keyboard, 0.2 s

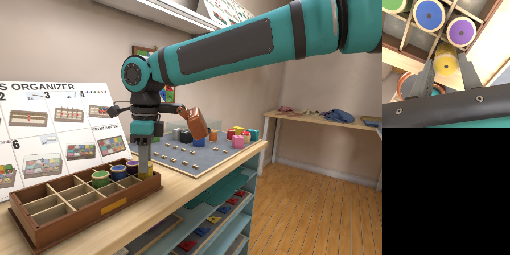R -110 215 488, 0 100 0, -4 0 100, 37. Camera 1136, 1 22 97, 100 -4 0

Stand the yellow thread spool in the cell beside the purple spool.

> f4 x5
